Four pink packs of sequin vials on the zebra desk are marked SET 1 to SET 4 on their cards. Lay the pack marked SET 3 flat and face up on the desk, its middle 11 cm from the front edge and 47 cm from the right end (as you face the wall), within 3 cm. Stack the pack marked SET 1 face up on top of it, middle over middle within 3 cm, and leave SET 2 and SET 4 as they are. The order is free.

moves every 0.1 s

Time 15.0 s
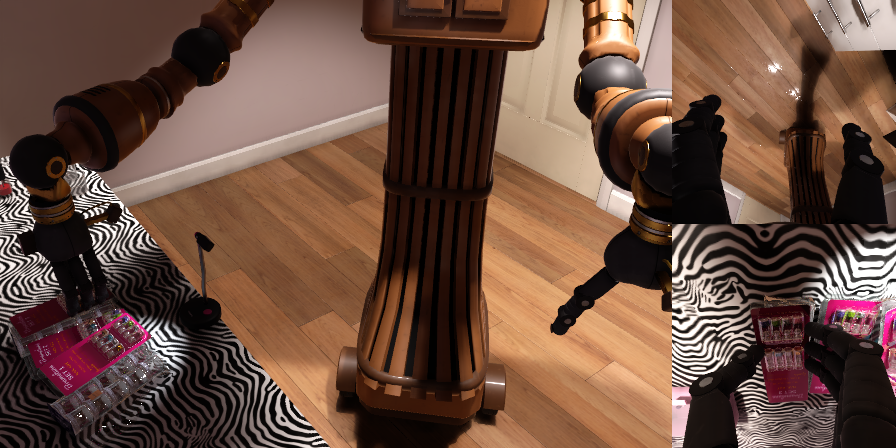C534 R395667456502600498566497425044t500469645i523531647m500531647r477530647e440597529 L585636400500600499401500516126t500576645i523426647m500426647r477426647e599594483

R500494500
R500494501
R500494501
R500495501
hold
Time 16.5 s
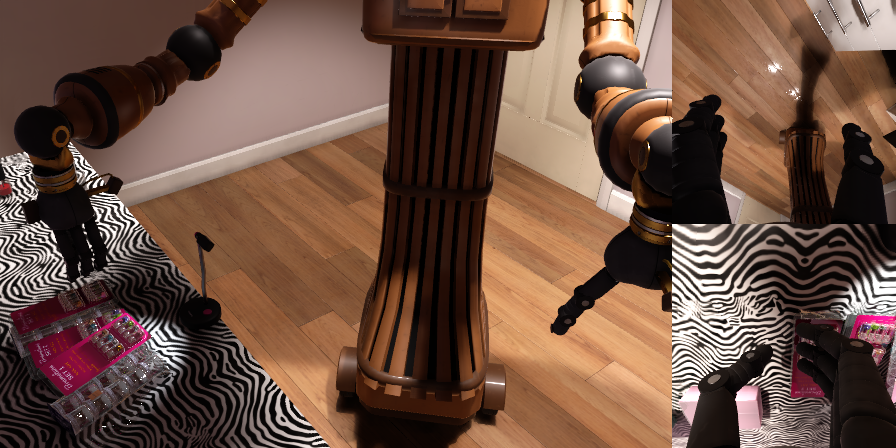C534 R392662471501600498566497425024t500479644i523521646m500521647r477521646e434601545 L585636400500600499401500516126t500576645i523426647m500426647r477426647e599594483

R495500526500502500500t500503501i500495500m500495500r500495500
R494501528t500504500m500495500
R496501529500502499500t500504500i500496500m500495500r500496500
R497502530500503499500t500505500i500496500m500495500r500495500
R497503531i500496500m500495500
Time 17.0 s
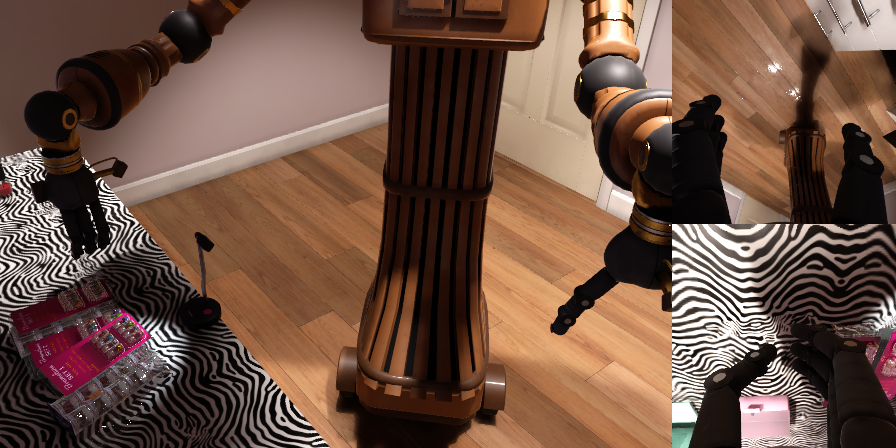C534 R390664486501600498563497422012t500484645i523516646m500514647r477515646e426600563 L585636400500600499401500516126t500576645i523426647m500426647r477426647e599594483

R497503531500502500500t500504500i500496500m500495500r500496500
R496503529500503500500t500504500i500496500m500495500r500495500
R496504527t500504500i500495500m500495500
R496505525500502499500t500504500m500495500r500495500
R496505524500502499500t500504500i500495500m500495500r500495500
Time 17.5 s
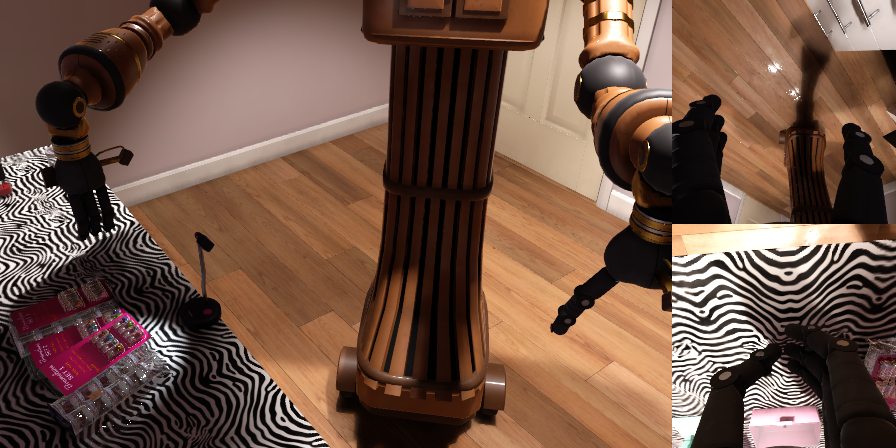C534 R387666502501600497559497420001t500489645i523510646m500507647r477509647e420592579 L585636400500600499401500516126t500576645i523426647m500426647r477426647e599594483

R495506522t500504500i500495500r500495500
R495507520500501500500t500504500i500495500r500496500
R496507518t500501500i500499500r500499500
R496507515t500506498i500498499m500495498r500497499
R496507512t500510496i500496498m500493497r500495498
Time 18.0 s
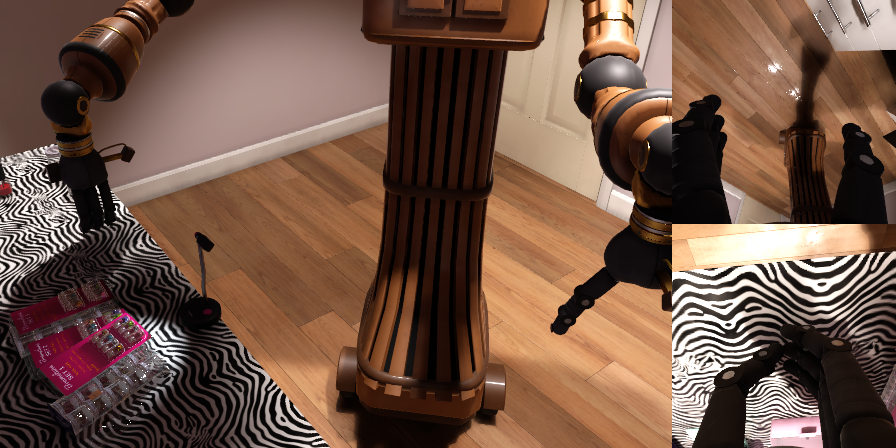C534 R385670511501600498559497419000t500492645i523505646m500506647r477504646e416585587 L585636400500600499401500516126t500576645i523426647m500426647r477426647e599594483

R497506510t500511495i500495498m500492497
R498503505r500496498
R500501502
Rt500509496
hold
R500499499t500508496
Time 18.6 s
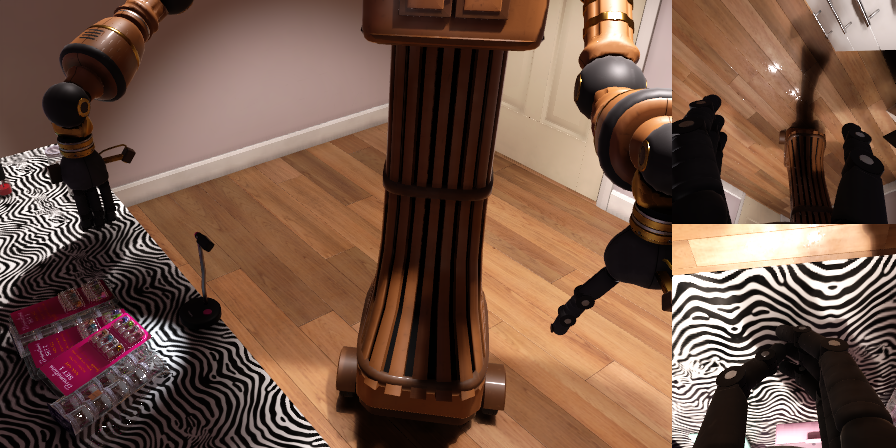C534 R384671513501600498559497419000t500494644i523501645m500507648r477500644e416584588 L585636400500600499401500516126t500576645i523426647m500426647r477426647e599594483

R500496495t500504497i500502500m500495497r500502501
R500493490t500499499i500506501m500499498r500506502
R501490484t500488501i500516502m500509499r500517502
R502488480t500494501i500508502m500503499r500509502
R502488477t500488501i500513501m500510500r500513501
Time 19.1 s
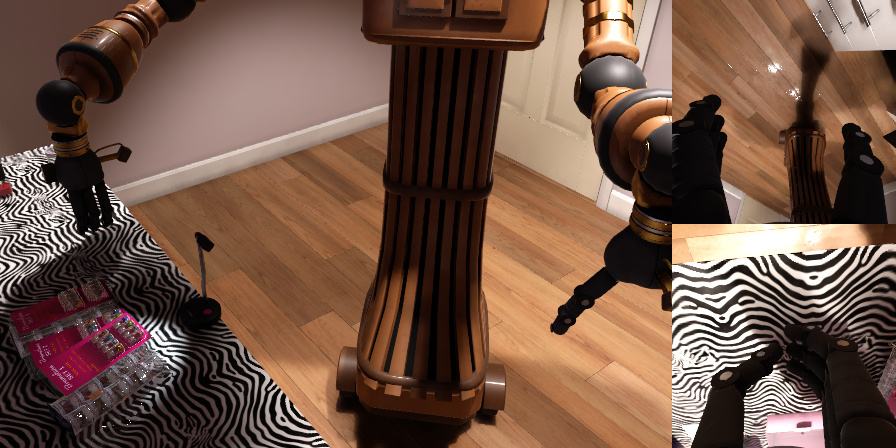C534 R385667507502600498559497419006t500488644i523511646m500511647r477511646e417587584 L585636400500600499401500516126t500576645i523426647m500426647r477426647e599594483

R502488475t500495500i500504500m500504500r500504500
R502490472t500488500i500511500m500511500r500511500
R502492468t500496500i500503500m500503500r500504500
R502494466500499500500t500489500i500510500m500510500r500511500
R502495465t500496500i500503500m500504500r500504500
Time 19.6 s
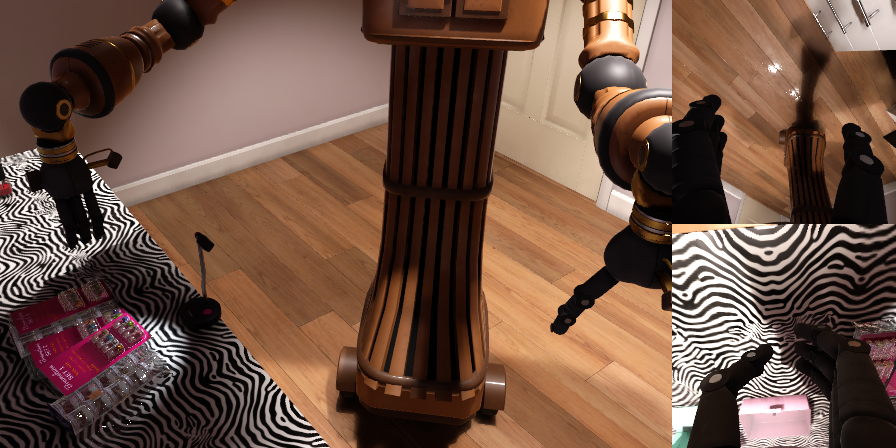C534 R386662490502600498559497419024t500478645i523520646m500520647r477520646e423596568 L585636400500600499401500516126t500576645i523426647m500426647r477426647e599594483

R503495464t500489500i500511500m500511500r500511500
R504496464t500496500i500503500m500503500r500503500
R504497465500499501500t500489500i500511500m500510500r500510500
R503497466t500496500i500503500m500503500r500503500
R503499468t500489500i500511500m500511500r500511500
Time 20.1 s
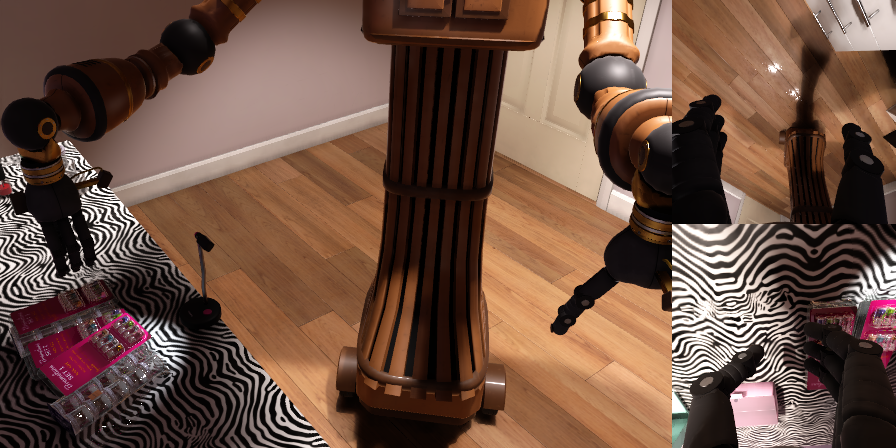C534 R388661470502600498560497420045t500468645i523531646m500531647r477531647e432599544 L585636400500600499401500516126t500576645i523426647m500426647r477426647e599594483

R504502471t500488500i500511500m500512500r500511500
R504504475
R503505478t500493500m500506500r500506500
R503504481
R503503485
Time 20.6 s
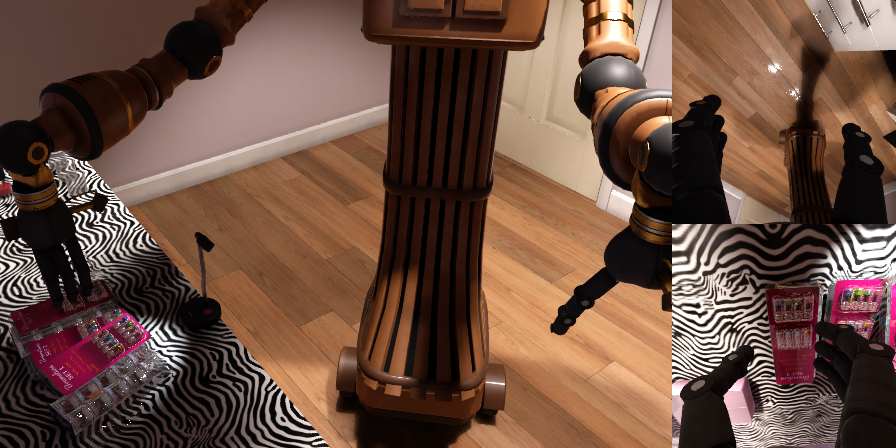C534 R390663456502600498560497420067t500457645i523541646m500542647r477542647e438594527 L585636400500600499401500516126t500576645i523426647m500426647r477426647e599594483

R502502492i500501500
hold
hold
hold
hold
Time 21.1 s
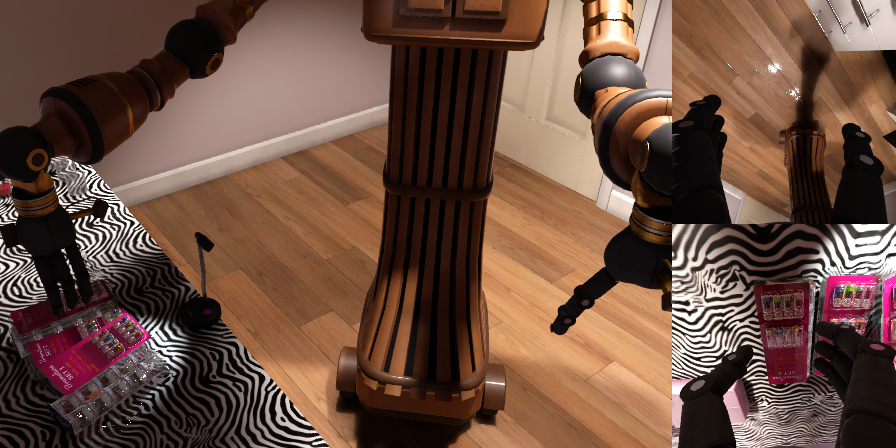C534 R391664454501600498560497420068t500456645i523542646m500542647r477542647e439592525 L585636400500600499401500516126t500576645i523426647m500426647r477426647e599594483

R500503500
R500506500
R500506500500501500500
R500506500
R501507500
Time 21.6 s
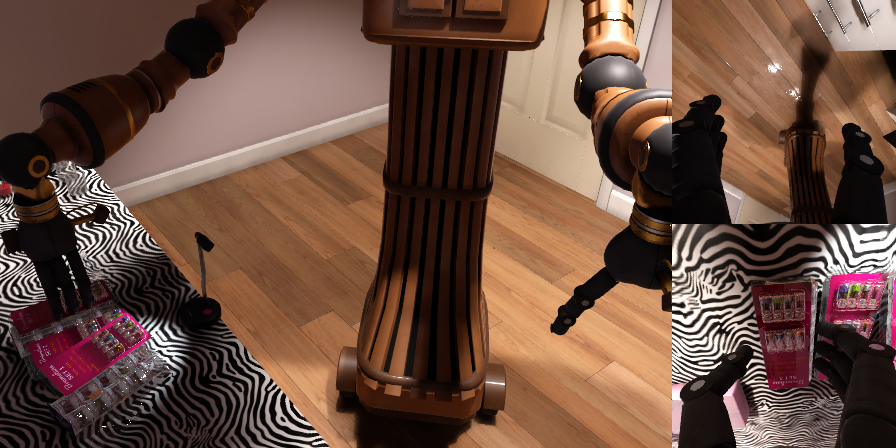C534 R390666454501600498559497419068t500456645i523542646m500542647r477542647e439592524 L585636400500600499401500516126t500576645i523426647m500426647r477426647e599594483

R501507500500501500500
R501505500
R501504500
R500504500
R500504500
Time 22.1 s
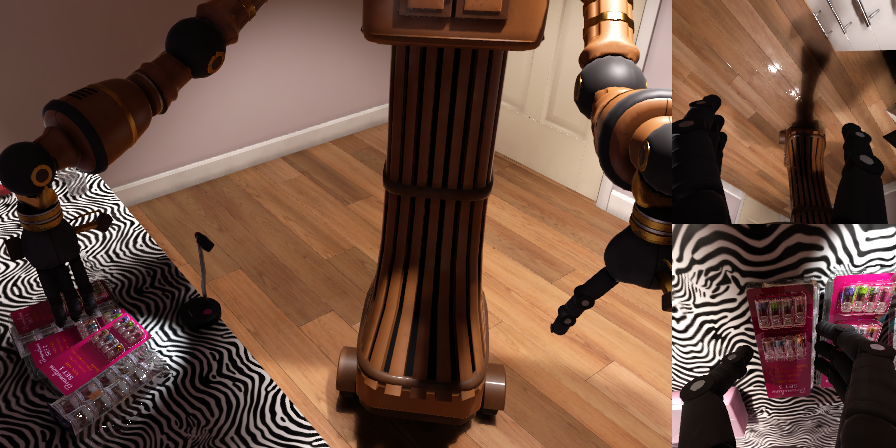C534 R391670454502600498559497419068t500456645i523542646m500542647r477542647e440591522 L585636400500600499401500516126t500576645i523426647m500426647r477426647e599594483

R500504500
R501503500
R500502500
hold
hold
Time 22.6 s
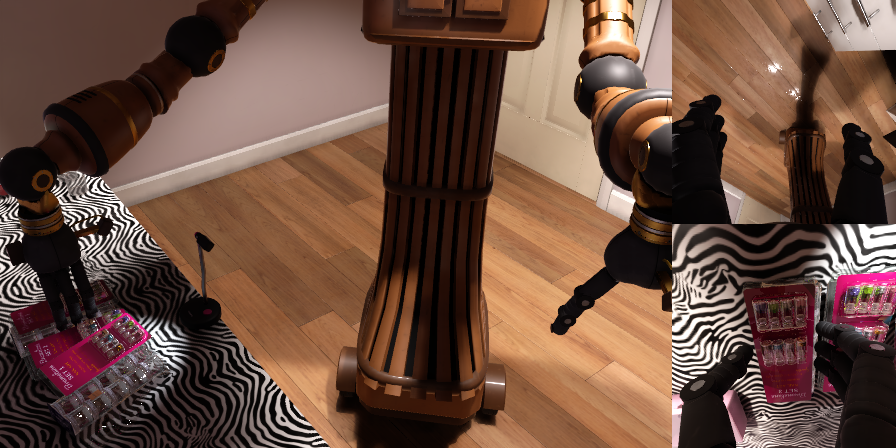C534 R391671454502600498558497419068t500456645i523542646m500542647r477542647e440590521 L585636400500600499401500516126t500576645i523426647m500426647r477426647e599594483

hold
R501499500t500502500i500499500m500499500r500499500
R501500500t500506500i500497500m500497500r500497500
Rt500505500i500495500m500495500r500495500
Rt500505500i500495500m500495500r500495500
R500499500t500501500i500495500m500495500r500495500
